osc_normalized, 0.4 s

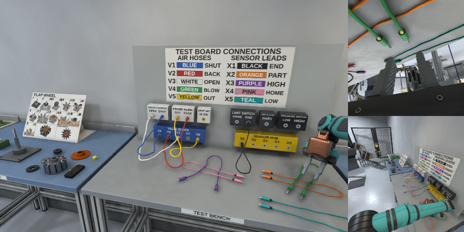R 627 48 77, -52 48 -71, -67 -74 -1, 33. Base. Camera -131 469 563, 94 14 -33, 14 -99 -1

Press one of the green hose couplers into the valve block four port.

[-0.049, 0.006, -0.164, 0.029, 0.032, 0.110, 0.47, 0.000, 0.000, 0.000]
